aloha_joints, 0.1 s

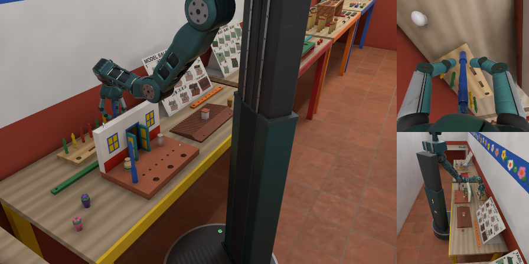R joints 56 31 68 -32 -74 -125, 322 -454 102, 0 0 -100, 32 95 0, 33, tips 0 -24 153, 22 12 152, -22 13 152. Torso joints 730. Base. Camera 424 821 774, -30 -79 -53, -94 35 0
[0.970, 0.535, 1.188, -0.562, -1.299, -2.184, 0.23, 0.000, -0.024, 0.153, 0.022, 0.012, 0.152, -0.022, 0.013, 0.152, 0.730, 0.000, 0.000, 0.000]

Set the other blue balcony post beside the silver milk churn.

[0.970, 0.534, 1.189, -0.561, -1.300, -2.184, 0.17, 0.000, -0.019, 0.153, 0.018, 0.011, 0.152, -0.019, 0.011, 0.152, 0.730, 0.000, 0.000, 0.000]
